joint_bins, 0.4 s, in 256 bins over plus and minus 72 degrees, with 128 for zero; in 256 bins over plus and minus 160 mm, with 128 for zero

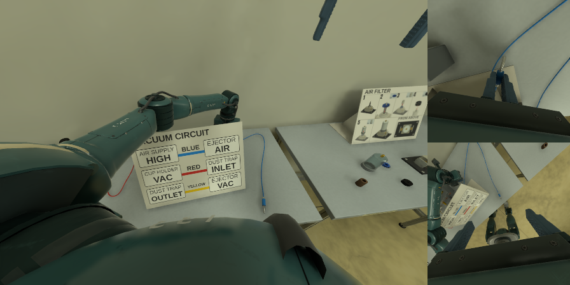R joints 147 8 -126 64 -31 100 -138, 452 -69 562, 0 0 -100, 0 -100 0, 110. L joints 77 18 -91 46 -92 82 34, 588 185 105, -10 -1 -99, 11 -99 0, 13. Torso joints 494. Base. Head 24 46. Camera 103 32 603, 64 28 -72, 40 -92 0

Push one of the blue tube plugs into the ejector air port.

128 128 128 128 128 128 128 255 125 150 130 156 129 125 209 0 128 128 128 128 128 128
